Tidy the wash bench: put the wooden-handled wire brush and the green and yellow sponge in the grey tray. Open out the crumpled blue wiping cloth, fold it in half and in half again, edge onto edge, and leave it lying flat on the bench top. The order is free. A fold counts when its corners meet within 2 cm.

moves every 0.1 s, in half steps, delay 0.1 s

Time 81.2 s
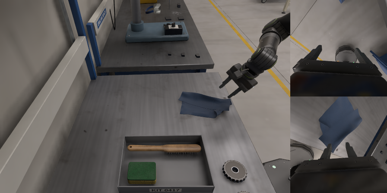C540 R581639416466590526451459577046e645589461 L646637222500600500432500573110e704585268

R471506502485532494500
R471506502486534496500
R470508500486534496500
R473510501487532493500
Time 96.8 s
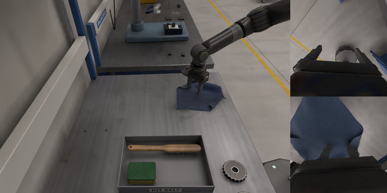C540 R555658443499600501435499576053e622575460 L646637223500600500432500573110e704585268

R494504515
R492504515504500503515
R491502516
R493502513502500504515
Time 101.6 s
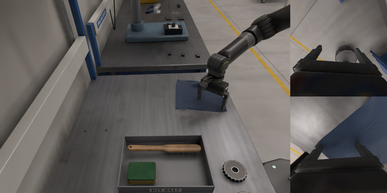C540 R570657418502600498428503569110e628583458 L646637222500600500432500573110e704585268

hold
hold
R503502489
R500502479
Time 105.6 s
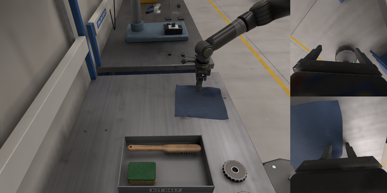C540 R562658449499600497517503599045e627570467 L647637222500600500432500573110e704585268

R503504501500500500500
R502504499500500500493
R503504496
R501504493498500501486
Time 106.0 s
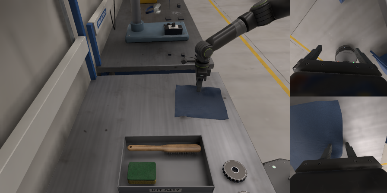C540 R562658449500600498516502599045e627571467 L647637222500600500432500573110e704585268

R501504490
R502504492500500500492
R501504490
R502504492497500499492
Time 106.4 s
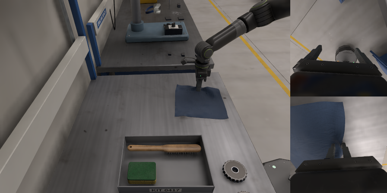C540 R562658447499600497516503599023e626571466 L647637222500600500432500573110e704585268

R502504492
R503504494498500501494
R503504489
R504504491496500500495
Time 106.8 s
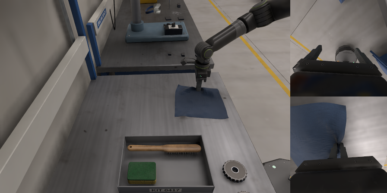C540 R561658446499600495516505599009e626572466 L647637222500600500432500573110e704585268

R502504492496500500495
R503504496496500500500
hold
hold
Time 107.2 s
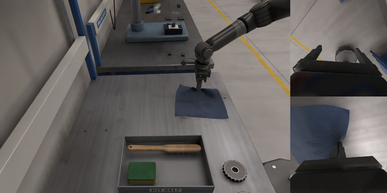C540 R561658444499600492516508598002e626572466 L647637222500600500432500573110e704585268

hold
R504486495511502499500
R502470492519502497500
R501458486525500496500
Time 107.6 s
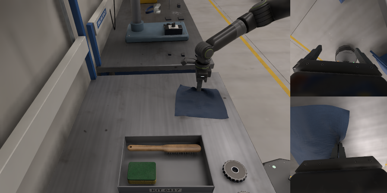C540 R561656444500600497516503599002e626571466 L646637223500600500432500573110e704585268

R501456481529500495500
R500460475531500494500
R499464469533500493500
R495468462536500494500
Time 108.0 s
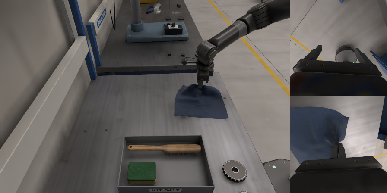C540 R561648439504598520516480597002e622572463 L647637222500600500432500573110e704585268

R495472457536500494500
R495478453536500494500
R496482450536500494500
R497486456529500495500
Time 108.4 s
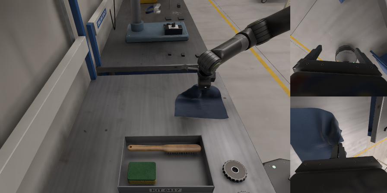C540 R559642429507589545515454588002e617583447 L646637222500600500432500573110e704586268

R499490469521500497500
R501494486511500499500
R503496496
hold
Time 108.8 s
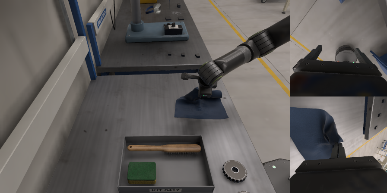C540 R558641423509582556514443581002e615590432 L646637222500600500432500573110e704586268

hold
hold
hold
hold
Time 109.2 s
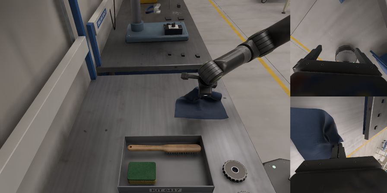C540 R558641423509582556514443581002e615590432 L646637223500600500432500573110e704586268

hold
hold
hold
hold
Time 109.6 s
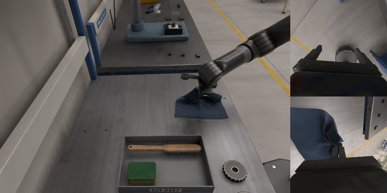C540 R558641423509582556514443581002e615590432 L646637222500600500432500573110e704586268

R503498501502500499500
hold
hold
hold
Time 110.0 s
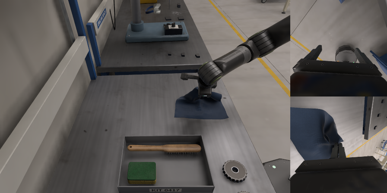C540 R558641423510582557513442581002e615590432 L646637222500600500432500573110e704586268

hold
R498504480504500500500
R494510460509500500500
R491512450511500499500
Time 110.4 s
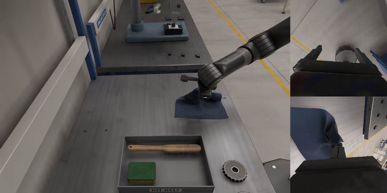C540 R557642420510581558513441579002e614591429 L647637223500600500432500573110e704586268

R492516452512500498500
R495520457512498498500
R498524462511498499500
R499524469509500500500
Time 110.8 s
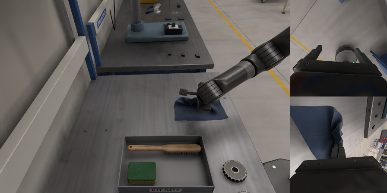C540 R555646410511575566512433574002e612594413 L646637222500600500432500573110e704586268

R500524475507500501500
R500526479504500500500
R500522487504500500500
R502512495
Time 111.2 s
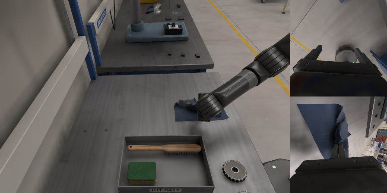C540 R554653405512571569511430570002e611593402 L646637222500600500432500573110e704586268

R504502498
hold
hold
hold
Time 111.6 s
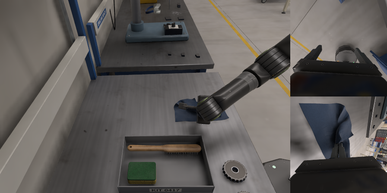C540 R554654404512570570511429570002e610593399 L646637222500600500432500573110e704586268

hold
R503496494
R501496490500500500518
hold
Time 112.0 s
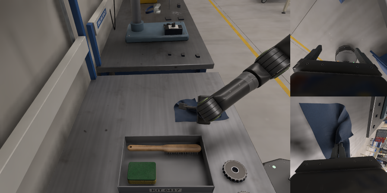C540 R554654403512570570511429570002e610593399 L646637222500600500432500573110e704586268

R504498498
hold
R504496500
hold
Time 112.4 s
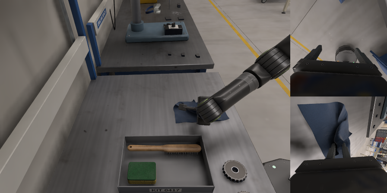C540 R554654403512570570511429570020e610592398 L646637222500600500432500573110e704586268

R504496498
R503494485
R503490471498500501510
R501484468
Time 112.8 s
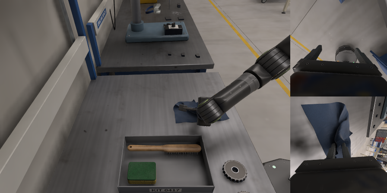C540 R554653400512571570511429570020e609592396 L646637223500600500432500573110e704586268

R500476470494500501500
R500460475488500502500
R502444483481500503500
R502442487480500504500
